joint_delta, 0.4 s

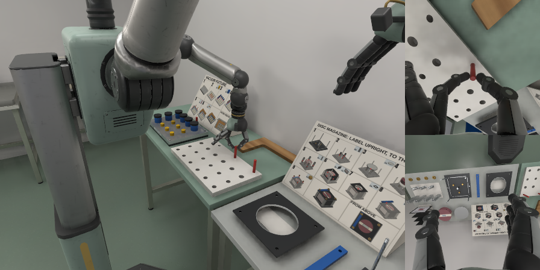R joints -3 144 -3 89 -84 54 2, 402 -539 498, 0 0 -100, 0 100 0, 126, tips 0 -75 145, 23 74 147, 0 74 147, -23 74 147. L joints 91 12 -115 77 -66 6 -68, 571 65 64, 0 0 -100, 71 -70 0, 11, tips 0 16 144, 23 -103 129, 0 -13 147, -23 -102 129. Torso joints 849. Base. Camera -68 -729 622, 45 77 -45, 87 -50 1

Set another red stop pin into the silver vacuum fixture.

L510505505511492503505489t500489496i500506505m500519491r500505505 B500500500
